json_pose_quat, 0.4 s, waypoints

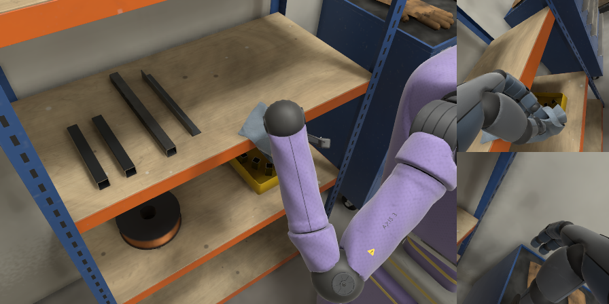R 583 -143 1240, 0 0 -100, 99 -14 0, 83, tips 17 -11 104, 26 92 107, 7 92 107. L 319 397 959, 0 -1 -100, -71 70 -1, 0, tips 16 -30 106, 26 -41 107, 7 -41 107. Camera -102 840 1596, 56 -38 -74, -55 -83 0
{"right": {"position": [0.583, -0.143, 1.240], "rotation": [0.001, -0.757, -0.654, -0.003], "gripper": 0.083, "thumb": [0.017, -0.011, 0.104], "index": [0.026, 0.092, 0.107], "middle": [0.007, 0.092, 0.107]}, "left": {"position": [0.319, 0.397, 0.959], "rotation": [0.001, 0.386, -0.923, 0.004], "gripper": 0.000, "thumb": [0.016, -0.030, 0.106], "index": [0.026, -0.041, 0.107], "middle": [0.007, -0.041, 0.107]}}

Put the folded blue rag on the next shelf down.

{"right": {"position": [0.583, -0.143, 1.241]}, "left": {"position": [0.312, 0.396, 0.830], "rotation": [0.000, 0.385, -0.923, 0.003], "thumb": [0.021, -0.062, 0.089], "index": [0.026, -0.021, 0.093], "middle": [0.007, -0.029, 0.100]}}
